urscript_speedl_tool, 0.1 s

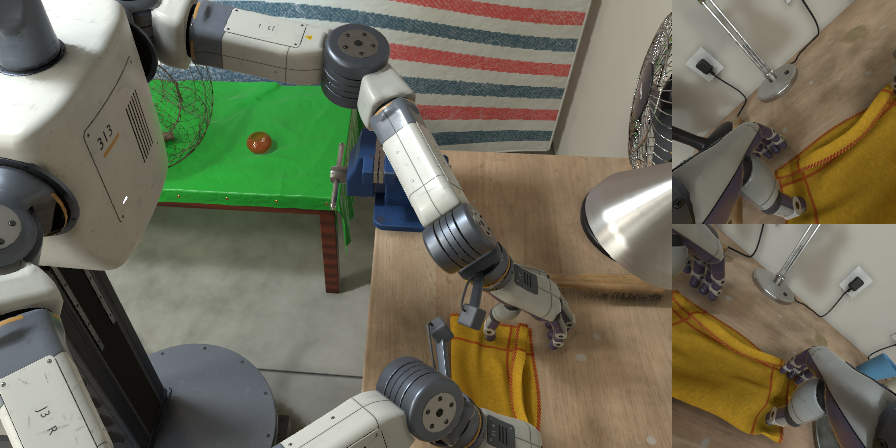R 178 823 310, 5 100 -1, 99 -5 -14, 59, tips 14 12 127, 21 87 129, 4 85 129, -14 84 126, -31 85 111. L 244 824 498, 5 100 -1, -99 5 15, 73, tips 16 0 124, 21 -89 126, 4 -87 126, -12 -85 123, -29 -88 109. Base. Camera 1252, -3 75 66, 100 4 0

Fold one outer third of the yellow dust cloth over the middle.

speedl(in_tool([0.000, 0.000, 0.000, 0.05, 0.01, 0.01]), a=5) # right
rq_move(0) # right
set_thumb([0.002, -0.051, -0.019]) # right
set_index([0.001, 0.009, -0.002]) # right
set_middle([-0.001, 0.011, -0.005]) # right
set_ring([0.002, 0.012, -0.009]) # right
set_little([0.000, 0.000, 0.000]) # right
speedl(in_tool([-0.002, 0.007, -0.001, -0.05, -0.02, 0.01]), a=5) # left
rq_move(0) # left
set_thumb([0.004, -0.039, 0.014]) # left
set_index([0.000, 0.000, 0.000]) # left
set_middle([0.000, 0.000, 0.000]) # left
set_ring([-0.004, -0.024, -0.007]) # left
set_little([0.000, 0.000, 0.000]) # left
set_base([0.000, 0.000, 0.00])
